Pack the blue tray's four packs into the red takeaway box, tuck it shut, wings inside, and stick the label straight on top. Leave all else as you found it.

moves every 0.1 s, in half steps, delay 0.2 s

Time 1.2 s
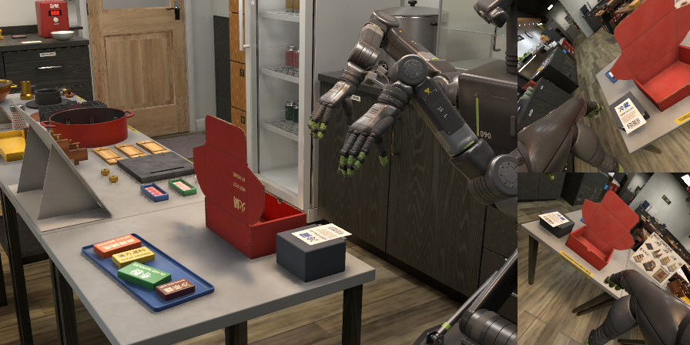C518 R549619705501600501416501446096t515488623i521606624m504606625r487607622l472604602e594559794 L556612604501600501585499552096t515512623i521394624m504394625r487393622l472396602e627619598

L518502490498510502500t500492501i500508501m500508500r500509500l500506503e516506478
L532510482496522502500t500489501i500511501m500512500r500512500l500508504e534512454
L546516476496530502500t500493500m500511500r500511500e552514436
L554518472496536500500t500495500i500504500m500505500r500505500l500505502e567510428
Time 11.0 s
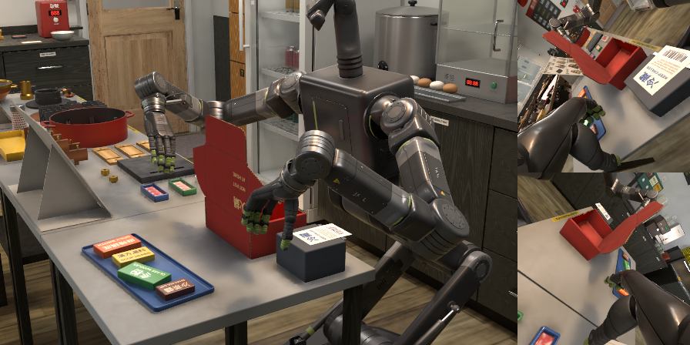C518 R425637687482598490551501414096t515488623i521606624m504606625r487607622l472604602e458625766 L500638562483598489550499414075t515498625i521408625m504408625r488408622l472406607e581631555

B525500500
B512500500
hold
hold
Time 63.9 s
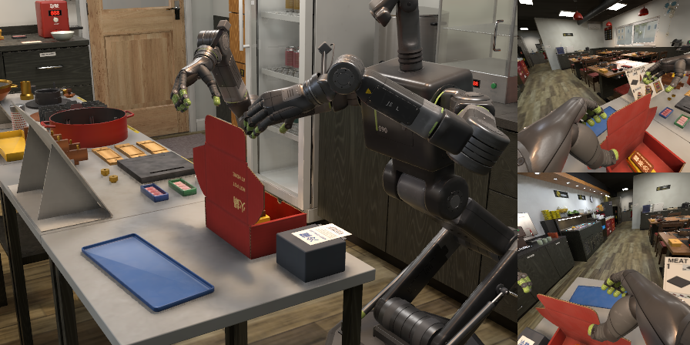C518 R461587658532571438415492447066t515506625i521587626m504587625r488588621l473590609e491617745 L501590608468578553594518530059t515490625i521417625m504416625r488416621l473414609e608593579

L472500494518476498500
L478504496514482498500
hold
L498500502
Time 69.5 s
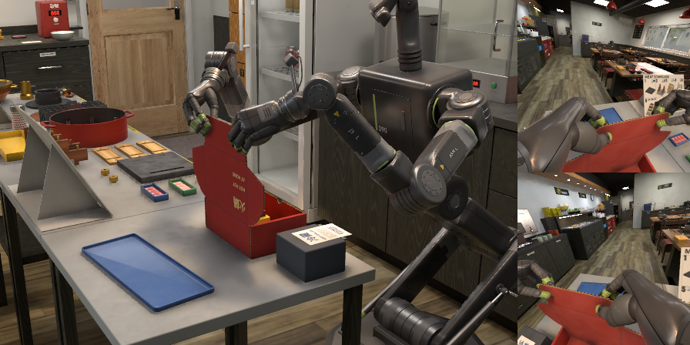C518 R466600647532571438415492447000t516540624i522552626m504552624r487551623l473549610e494624742 L487600615459570558586508551000t515460624i522448626m505448625r487450623l472450610e583624595

Li497525487
Lr501507497
hold
hold
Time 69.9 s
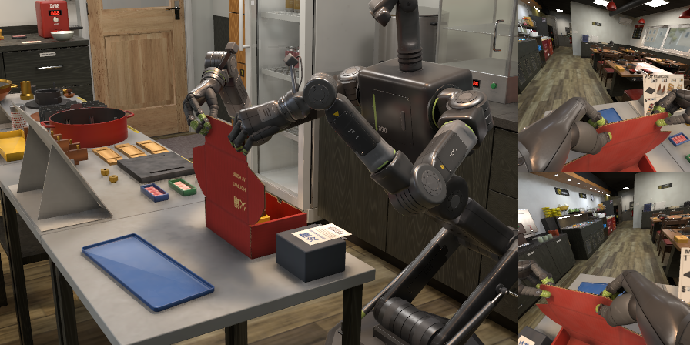C518 R466600647532571438416492447000t516541624i521553626m504552624r487550623l473549610e494624742 L487600616459570558586509551000t515460624i521448626m501450625r488451622l472451610e583624595

hold
hold
Rm501493496r502491495
R502494502
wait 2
R502496502
L504498502500500502500
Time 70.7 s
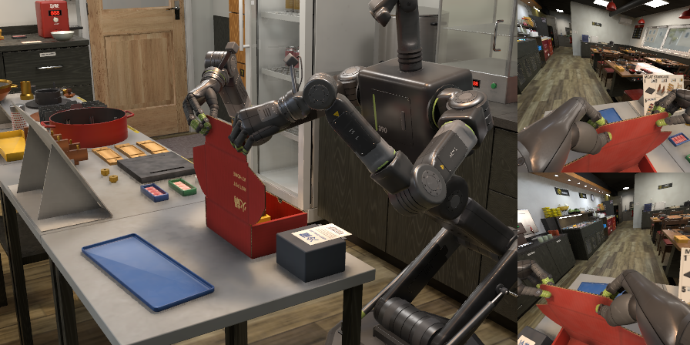C518 R466599647532571438416492447000t516541624i521553626m505552624r488550622l473549610e494624742 L487600615459570558586509551000t515460624i521448626m502450625r487451622l472451610e583624595

R506496506494502508500 L508498506494500510500
R512498508488502518500 L512500510488498518500
R516498512484500526500 L516502512482498526500
R518498512480500532500 L518506512480500530500
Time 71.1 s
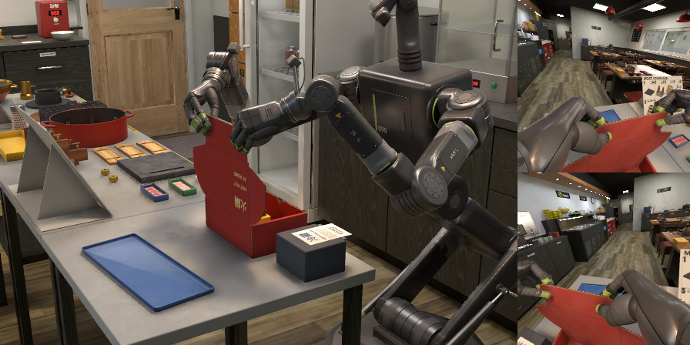C518 R467599647528570435416485448000t516541624i521553626m505552624r488549622l473549610e495627744 L488600616454569555585516550000t516460624i521448626m502450625r487451622l472451610e586626594

R518502512478500534500 L518508512480500534500
R518504512478500534500 L520510510478500534500t503463478i497527486m503511493r501506497
R518506510480500532500t504538478i498473486m500494497 L520512510478500534500
R518508510480500534500 L518514508478500532500
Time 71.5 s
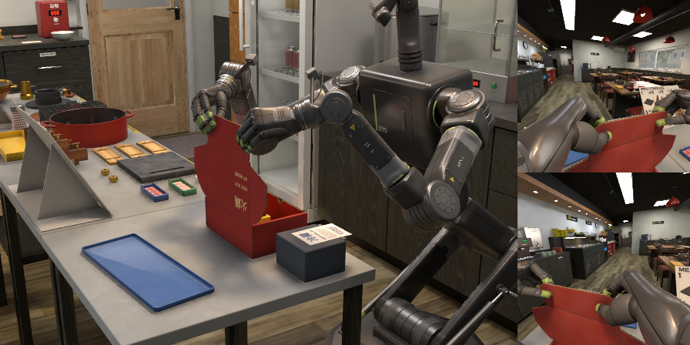C518 R470600650512565425423459452000t516541624i521553626m505552624r488548622l473549610e498636750 L491600618438564546578542546000t516459624i521447626m502450625r487452622l472451610e593636595

R516512508478500534500 L516518508478500532500
R516514506478500532500 L512520508476502532500
R516516506478500532500 L512520506476504530500
R514518504480500532500 L510522504474504528500t501464479m503511494
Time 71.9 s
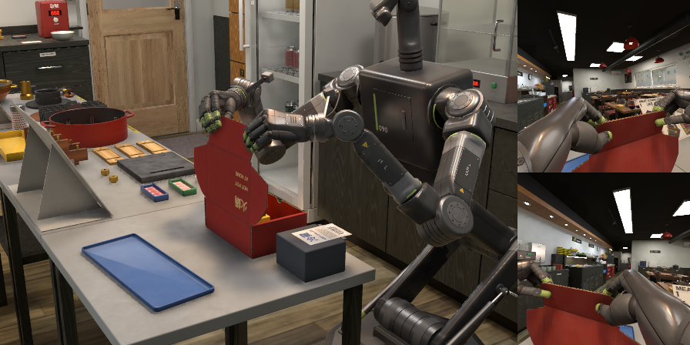C518 R473601652498554416435435460000t516541624i521554626m505552624r488548622l473549610e505646757 L494602620424554537565566537000t517459624i522447626m502450625r487453621l472451610e602645597

R514520504480500534500 L508524504474504528500
R514524504480500534500 L508526504472504530500
R512524504480500532500t503536479r501492495 L508528506472504528500t500464479i497529485m501510495
R510524502480500532500 L506528504472504528500
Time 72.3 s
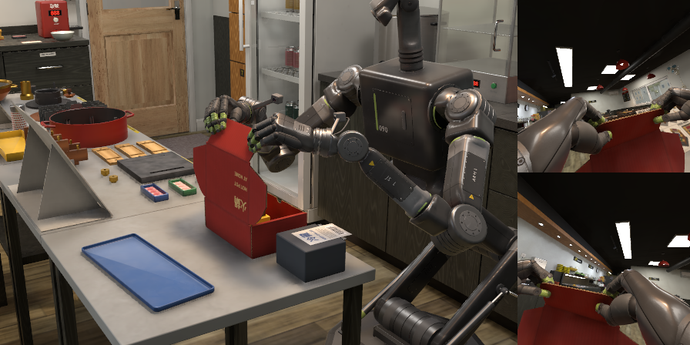C518 R475603653486539409454416471000t516542624i521554626m505552625r488549622l473549610e512654762 L496604621415542532550584521000t517459624i522446627m504450625r487453621l472451610e610650598

R508524502480500532500 L502526502474502526500
R506524502480500532500 L502528502472502526500
R506524500480500530500 L502528502472502526500
R504524500478500532500 L502528502472502528500
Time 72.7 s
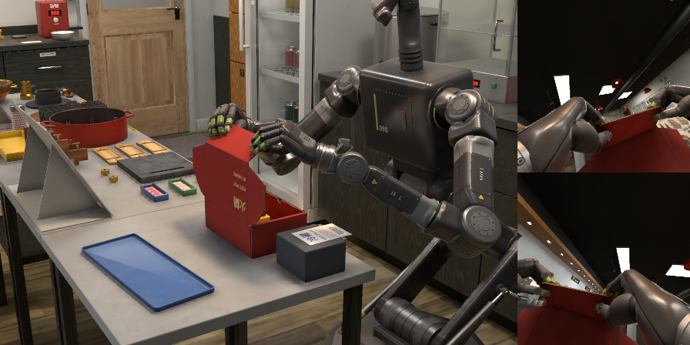C518 R477606654479521405476404484000t516542624i521554626m505552625r487549622l473549610e515656767 L497607622408529527531595503000t517459623i521446627m505449625r487453621l472451610e617649595

R504524500480500532500 L500528500472500526500
R502524500482500530500r503490495 L500526498472500524500
R500520498484500524500 L500520498478500520500
R500514498488498516500 L498516498484500514500
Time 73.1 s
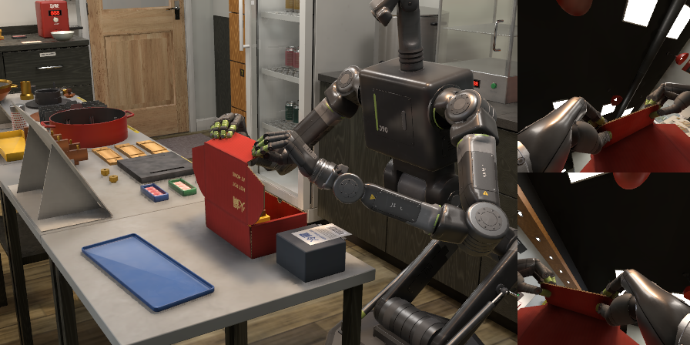C518 R478610654476502403499400498000t516542624i521554626m505553625r487550622l473549610e516657768 L498611622404515523511598484000t517459624i521446627m505449625r487453621l472451610e619646593

R500510498 Lt499465480
R500504498500500502500 L498506498496498502500
hold
hold
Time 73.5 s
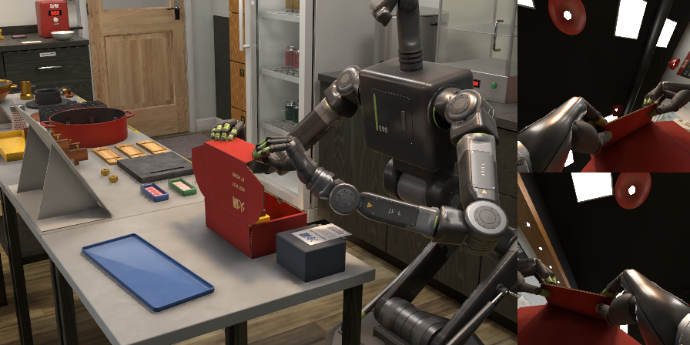C518 R478611654476495403508400504000t516542624i521554626m505553625r488550622l473549610e515656767 L497612622403509523504597477000t517459624i521446627m505450625r487454621l472451610e619645592

R502498500506500488500t502528486i498479490m500495497r501493496 L498500496506500490500t499472486i498523490m500507496r501503499
R500492500512500480500t500510496i500493497m500498499r500497499 L498494494514500482500t499490497i500508498m500503499r500501500
R500484502516500472500t500499500i500501500m500501500r500501500 L500488494522498476500t500501500i499500500m500499500r500499500l500499500
R500480504520500468500t500499500i499502500l500502500 L500484496526498472500i499498500l500498500
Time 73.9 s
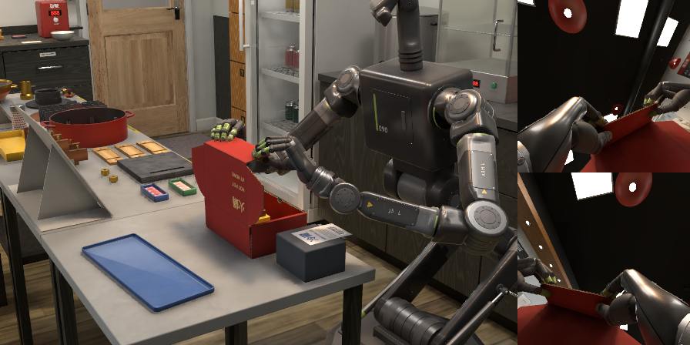C518 R478611654476500403502400500000t516541624i522553626m505553625r488551622l473549610e516657768 L497612622404513523508598481000t517460624i522446627m504449625r487453622l472451610e619645592

R498478506520500466500t500499500i499502500m500502500r500502500l500503500 L502482494526498472500t499501499i499497500m500498499r500498500l500497500
R496476508522500466500t500499500i499502500m500502500r500502499l500504500 L504480492528498472500t499501499i500495500m500498499r500498500l500497500
R496470514522500466500t500495500i500506500m500506500r501507499l500506500 L510474490528496472500t499505500i500496499m500493500r500495500l500493500
R496464520520500468500t499489500i500511499m500511500r501510499l500513500 L514468488526496472500t499512500i500485498m500488500r500488500l500485500
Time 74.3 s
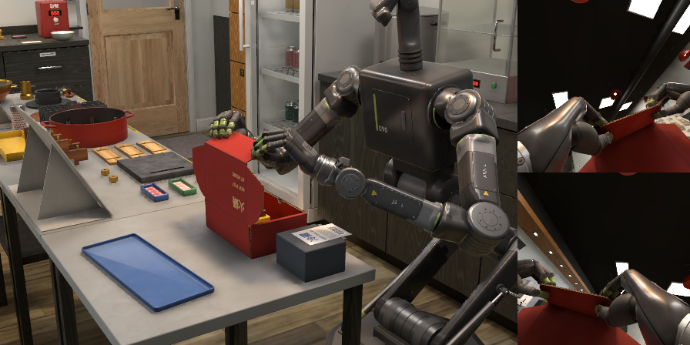C518 R477607655478518404479403486003t516538624i521556626m505555625r488553622l473552609e516656769 L498609621407527526528596500001t517462624i520444627m504447625r487450622l472448609e619647594

R494462526520500468500t499484500i500515499m499514500r500514500l500520500 L518464486526496472500t499516501i500481496m500486500r500484500l500484500
R492462528520500468500m499512500l500517500 L520464486526496472500t499514501i500479496m500487500r500481500l499485500
R492462528520500468500r499510500l500511500 L522464486526496472500t499507500i500493499r501488500l501490500
R490466524522500470500 L520466484524496472500i500502501r501493500l501494500
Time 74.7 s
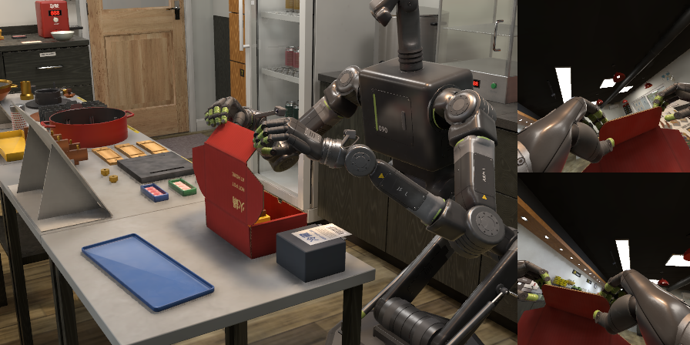C518 R476601660485536408457414473031t515524624i521571625m504569625r488567622l473571610e512652770 L501603618414540530547587518033t515477624i520425624m504432625r487434622l472431610e616649595

R486474522522502470500 L518472478524496472500r500498500
R480480522520502468500 L512480472524496472500i501503501
R474494520520500468500 L508492468524496470500
R466504520522500468500 L504504464522498468500
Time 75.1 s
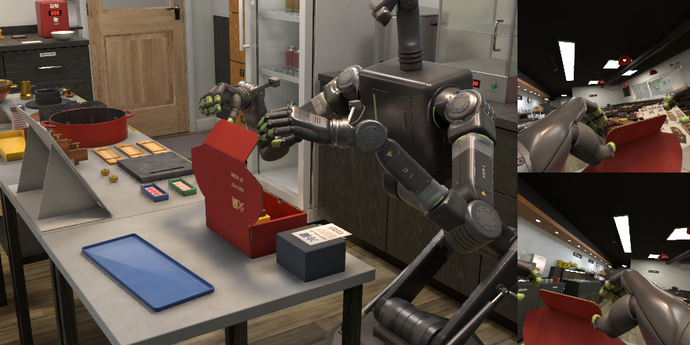C518 R473596664494551414439430462036t515521624i521573625m504572625r487573621l473575610e505643771 L505598614422551536562571533037t515479624i521427625m504428625r487427622l473425610e614643592

R460512516522500468500 L500512460520498468500
R458514515520500468500 L495514456520498468500
R458518513520500470500 L493516454520500468500
R460520512522500470500 L493516452520500468500
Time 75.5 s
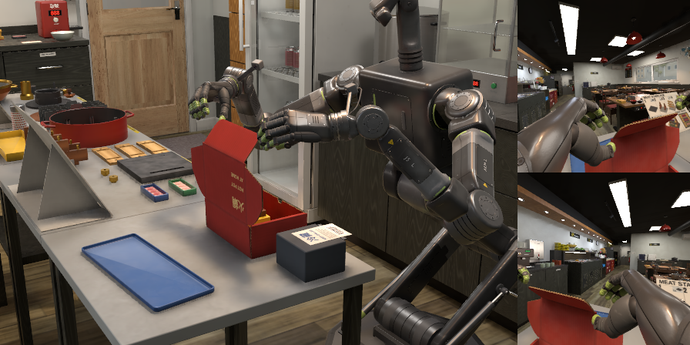C518 R465599668508563422425452454036t515521624i521573625m504572625r487573621l473575610e500635771 L505600606435562543576549544037t515479624i521427625m504428625r487427622l473425610e612636587

R460520512520500468500 L495518454520498468500
R458518515520500468500 L495518456520498468500
R458518517520502470500 L495518456520498468500
R462516516520502470500 L495518458520500470500
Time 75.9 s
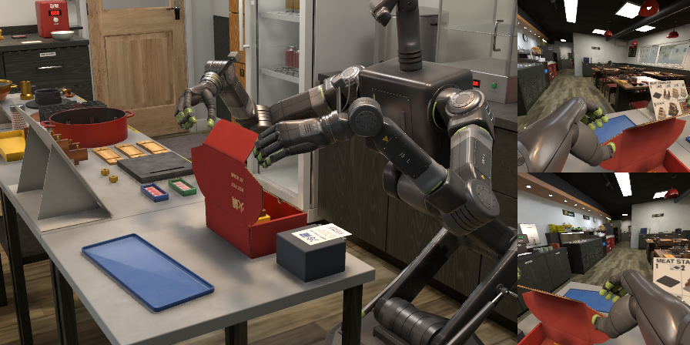C518 R457604671524569432417478448036t515521624i521573625m504572625r487573621l473575610e496628769 L504605597450569553584523549037t515479624i521427625m504428625r487427622l473425610e608629585

R470514512516500476500 L498514466516500476500
R480510508512500484500 L498508478510500482500
R490504504506500492500 L500502490504498490500
hold
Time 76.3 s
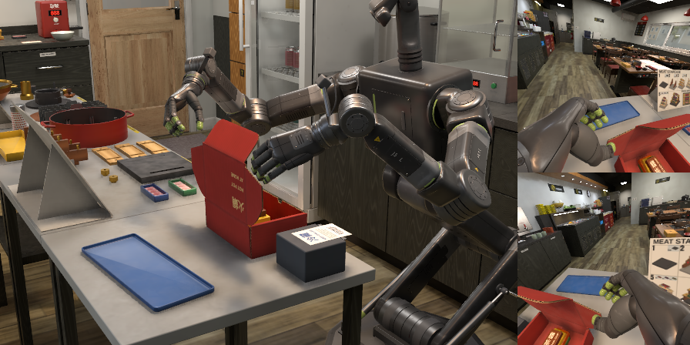C518 R450608674536571440415499447036t515521624i521573625m504572625r487573621l473575610e494623765 L503608590463570561586502551037t515479624i521427625m504428625r487427622l473425610e603623584

hold
hold
R510514486 L492516512500500500500
R516532470502500498500 L482534526502500498500
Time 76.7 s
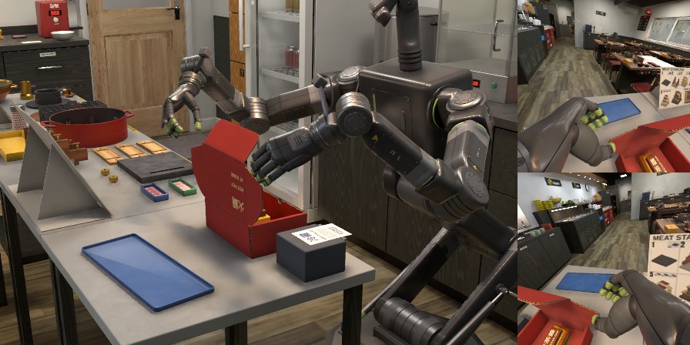C518 R450608674537571440415500447036t515521624i521573625m504572625r487573621l473575610e493622765 L503608589463570561586500551037t515479624i521427625m504428625r487427622l473425610e603623584

R521542458 L476544534
R521540458502500498500 L476540534502500498500
R522536464 L478538532
R520530470500500498500 L480530528
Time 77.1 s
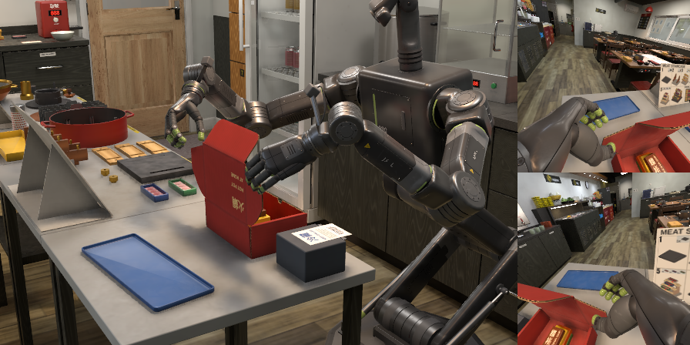C518 R453615666538571441415502447036t515521624i521573625m504572625r487573621l473575610e494626761 L499616595464570562586498551037t515479624i521427625m504428625r487427622l473425610e601627587

R512516484 L488518518
hold
R502498500 L502498500500500500500
hold
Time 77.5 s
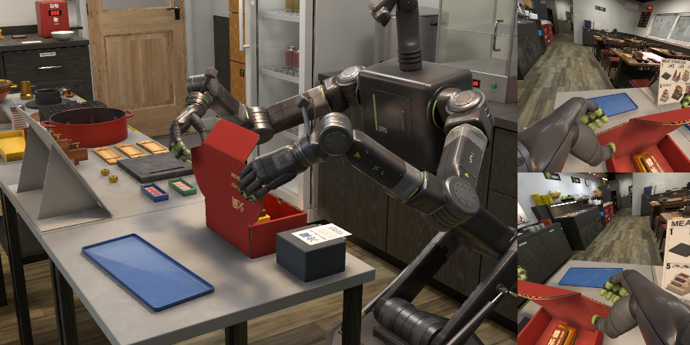C518 R456620662539571441415503447036t515521624i521573625m504572625r487573621l473575610e495629759 L496621599465570562586498551037t515479624i521427625m504428625r487427622l473425610e600629588

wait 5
Rt500506500i500495500m500496500r500495500l500497499 Lt500496500i500504500m500505500r500506500l500503500
hold
Ri500495500m500496500r500495500l500496500 Lt500496500i500504500m500505500r500506500l500503500
Rt500504500i500495500m500496500r500495500l500495500 Lt500497500i500504500m500505500r500506500l500504500
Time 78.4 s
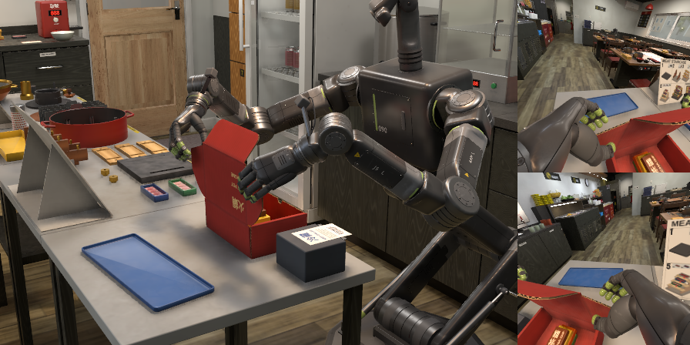C518 R456620662539571441415503447031t515524624i521570625m504570625r487570621l473573609e495629759 L496621599465570562586498551033t515477624i521429625m504430625r487430622l473427610e600629588

Rt500504500i500495500m500496500r500495500l500495500 Lt500497500i500504500m500505500r500506500
Rt500504500i500495500m500496500r500495500l500495500 Lt500497500i500504500m500505500r500506500l500504500
Rt500504500i500495500m500496500r500495500l500495500 Lt500497500i500504500m500505500r500506500l500505500
Rt500504500i500495500m500496500r500495500l500495500 Lt500497500i500504500m500505500r500506500l500505500
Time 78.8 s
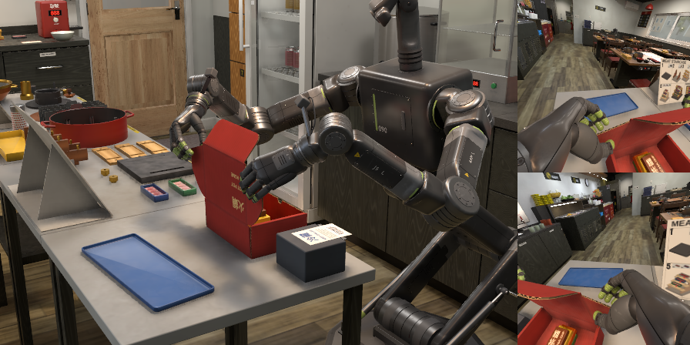C518 R456620662539571441415503447020t515529624i521564625m504565625r487564621l473567609e495629759 L496621599465570562586498551023t515473624i521434625m504437625r487438622l473431610e600629588

Rt500504500i500494500m500496500r500495500l500495500 Lt500496500i500504500m500505500r500506500l500506500
Rt500504500i500494500m500496500r500495500l500495500 Lt500496500i500504500m500505500r500506500l500506500
Rt500504500i500494500m500496500r500495500l500495500 Lt500496500i500504500m500505500r500505500l500506500
Rt500504500i500494500m500496500r500495500l500495500 Lt500496500i500504500m500506499l500506500
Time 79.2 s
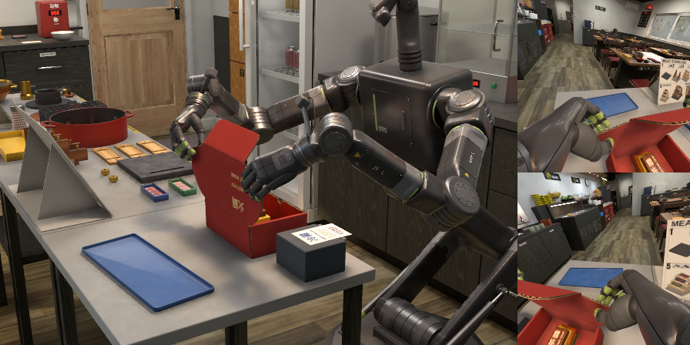C518 R456620662539571441415503447010t515534624i521557626m504560625r487558622l472561609e495629759 L496621599465570562586498551014t515469624i521439625m504443626r487445622l473437610e600629588

Rt500505500m500496500r500495500l500495500 Lt500496500i500504500l500506499
Rt499500500m500496500r500497500l500496500 Lt500496500i500504500m500503500l500505499
R502500500m500495500r500499500 Lt500496500i500505500m499500500
R502500500t500502499i500497499m500498500r500499500l500498500 Lt500501500i500505500l500501500
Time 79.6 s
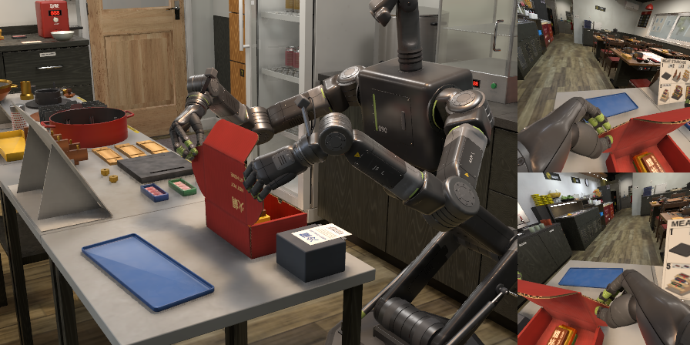C518 R456620662539571441415503447002t515537625i521553626m504555625r487552622l472555609e495629759 L496621599465570562586498551004t515465624i521444625m504448625r487449622l472445609e600629588

Rt502519494i499489496m500498499r501497499l500495500 Lt500493498i499503499m500502499r501502499l500503500
Rt504533485i498482492m500495496r501496498 Lt502478491i499509495m501507497r501504498
Rt506542476i498476487m501492494r501494497 Lt504465482i498516491m501511495r501506497l500503500
Rt505540477i497475487 Lt505462479i499519490m501512494
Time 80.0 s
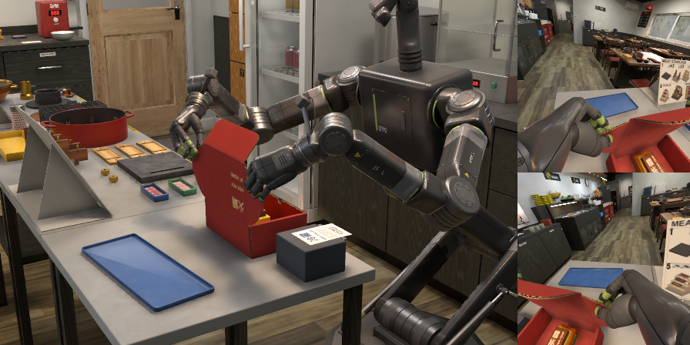C518 R456620662539571441415503447000t515538625i521551626m504552625r487551622l472551609e495629759 L496621599465570562586498551000t515463624i521448625m504448625r487449622l472448609e600629588

Ri495474487m501492496 L502496502m501512493
Rl501500500
Ri497473486 Li499519490
hold
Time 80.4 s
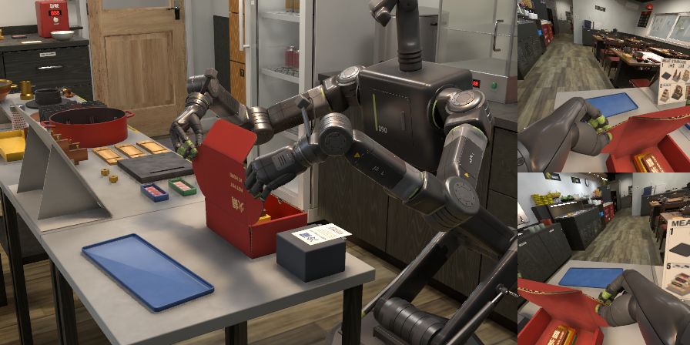C518 R456620662539571441415503447000t516540624i522552626m505552624r487551621l472549609e495629759 L496621599465570562586498551000t515460623i520448624m505449625r487450621l472450609e600629588

hold
hold
R506498504500510500500 L504496506500490500500
R510498508502522500500 L508496508500478498500
R514496510502530500500 L512496512500470498500
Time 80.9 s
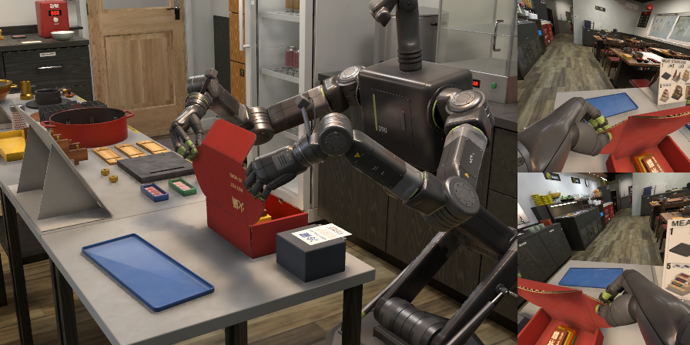C518 R456620662539571441415503448000t516540624i521551626m505552624r487550621l472549609e495629760 L496621599464570562586498551000t515460623i521448624m505449625r487450621l472450609e600630588

R518496508502534500500 L514498514500464498500
R518496508502538502500l501498499 L514498516500462500500
R520496506500538502500 L514498516500462500500e506504502
R520496504500538500500 L512498518500462500500
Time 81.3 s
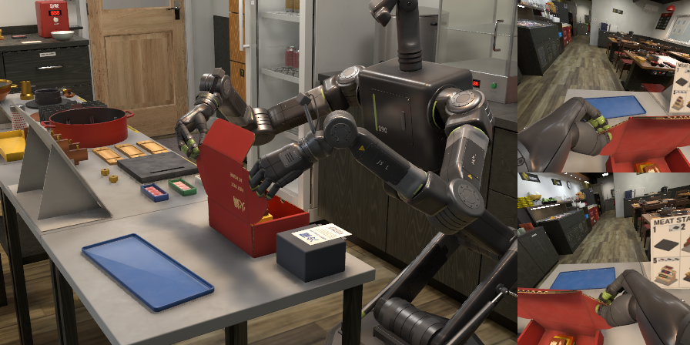C518 R458620664525572435406503467000t516540624i521551626m505552624r487551621l472549609e496631763 L498621601452571552572498569000t515460623i521448624m505449625r487450621l472450609e603632588

R520496502500538500500 L510500520498462498500
R520498502502538500500 L508500520500462498500
R522498500500538500500 L506500520500462498500i499518491m500513493
R522498498500540500500 L504500520500462498500
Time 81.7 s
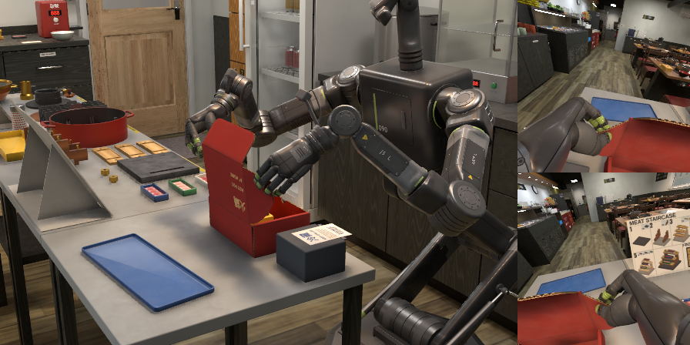C518 R461620665506572431400502494000t516540624i521551626m505552624r487550621l472548609e497632761 L499620603440571537551499586000t515460623i521448624m505449625r487450621l472450609e601632589

R522498496500538500500e495498456 L502500520500462498500
R520498494502538500500i497473486l502499500e495494452 L502502520500460498500
R520500494502538500500e499494448 L502502522500460498500
R520500492500538500500 L502502522500462498500
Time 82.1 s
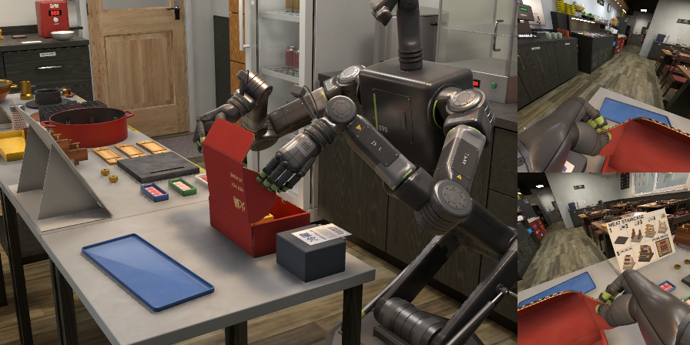C518 R464619665486572432402502521000t516540624i521551626m505552624r487550621l472548609e496633753 L500620606433571519527499596000t515460623i519448624m503449625r487450621l472450609e593633593

R520500492500536500500 L502502520500464500500
R516500492500530500500 L500502516500470500500
R510500492500522498500 L498502512502478498500
R506500494 L498502508502488498500
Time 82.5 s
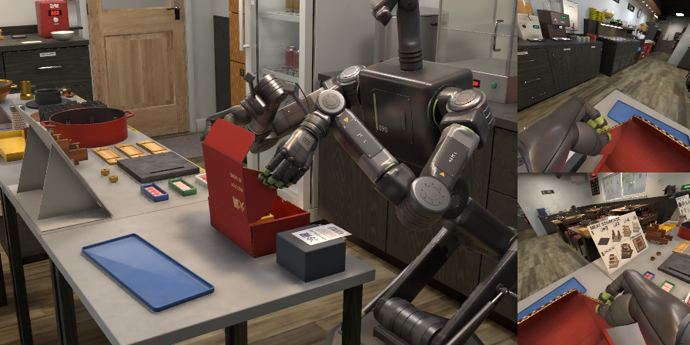C518 R467619664469572438411501546000t516540624i521551626m505551624r487550621l473548609e497632742 L500620609430571501501500600000t515460623i519448624m502449625r487450621l472450609e584632599

hold
R502500498500500500500 L500502500
hold
R504500498500498500500t503531485i497479490m499495497r501497499 L500502502502502498500t504472487i501514494m502510495r501504498
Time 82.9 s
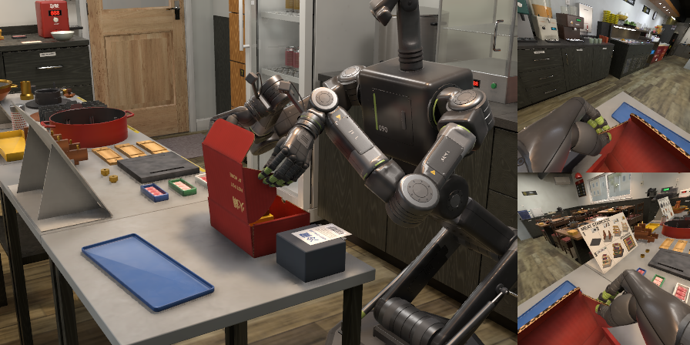C518 R468619663465573441415501552000t516540624i521551626m505551624r487550621l473547609e498632740 L500620610430572496494499600000t515460623i519448624m502449625r487450621l472450609e582632600

R516500498502486498500t501511496i499493497m500498499r500499500l501500500 L500500512502516498500t501490496i501505498m501503498r500501500e508498492
R528500498502474494500t500499500i500501500m500501500r500501500l500501500 L498498522504530496500t500501500i499500500m500499500r500499500l500499500e516500486
R534498496500464494500t500498500r500502500l500502500 L502496528504540496500t499501500i497499500m500498500r500498500l500498500e524504484
R532496494500458496500t499497500i500499500m500502500r500503500l499503500 L506496530504544498500t499502500i499500499m500498500r500497500l500497500e532508486
R526496494498458498500t499498500i499498499m501503500r500503500l500503500 L508500526502544500500t499501499i499500499m500497500r500496500l500497500e538510482
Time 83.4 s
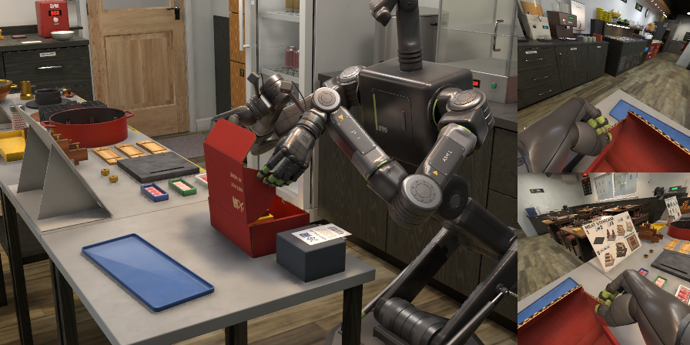C518 R471619663474574438409503542001t517539624i522556627m505552624r488550621l474548609e497633743 L500620613432573506507498600001t515462624i520445625m503449625r487450621l472450609e585632598

R522498494498456500500t499496499i499503499m501506500r500507500l499506500 L508500520502544502500t499504499i500499498m500493500r500492500l499495500
R518498494498456500500t498490499i499502495m500512501r500512500l499518501 L504502514502544502500t498510499i501494498m500486500r500485500l500484500
R512498492498456498500t496485499i500513496m499515501r500515500l498520501e501502542 L498502510502546500500t498516500i501489498m501486500r500482501l500479500
R508500492498456498500t495480498i500515493m499516501r500517501l500518500e500500540 L496502506502546500500t497519500i503487498m501485501l500482500
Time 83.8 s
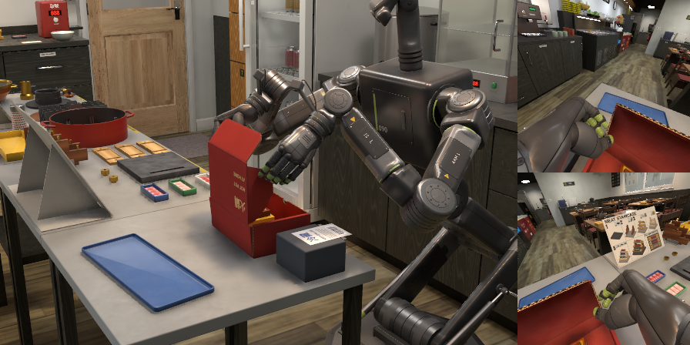C518 R475619663492573433401504515014t519532625i521563628m506557624r488556621l473553609e497634751 L502619618436572527535497594014t517468624i518435626m503443625r487443621l472445609e593634594

R506500492498454498500t495483498i501515494l501510500 L496502504504546502500t497516499i504490498m501490500r500490500l501489500
R500498498498456498500t499495500m499505501l501507499 L498500498504542502500t499503500i503494499
R496498502498456498500t501504501i502502499m499502500 L500498494502542502500t500496501i503498500
R490498516498458500500t502507501i502496501 L508498482502542500500i502501501m500499500l500499500
